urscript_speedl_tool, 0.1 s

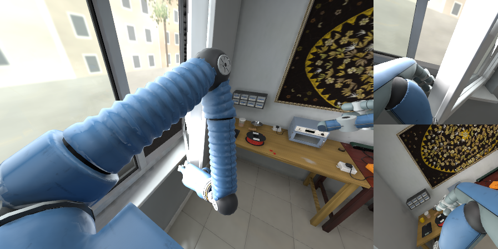R 422 150 304, -43 47 77, 87 -2 50, 154, tips 26 -17 196, 37 167 198, 7 168 200, -22 168 194. L 76 589 504, 27 66 70, 93 2 -37, 147, tips 26 11 198, 42 -162 200, 11 -162 199, -18 -65 106. Camera 1627, 0 49 87, 100 0 0

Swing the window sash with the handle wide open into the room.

speedl(in_tool([0.000, 0.000, -0.001, 0.00, 0.00, 0.00]), a=5) # right
rq_move(0) # right
set_thumb([0.000, 0.000, 0.000]) # right
set_index([0.000, 0.000, 0.000]) # right
set_middle([0.000, 0.000, 0.000]) # right
set_ring([0.000, 0.000, 0.000]) # right
speedl(in_tool([0.046, 0.195, 0.055, -0.15, 0.01, 0.17]), a=5) # left
rq_move(12) # left
set_thumb([0.000, 0.000, 0.000]) # left
set_index([0.000, 0.000, 0.000]) # left
set_middle([0.000, 0.000, 0.000]) # left
set_ring([0.000, 0.000, 0.000]) # left
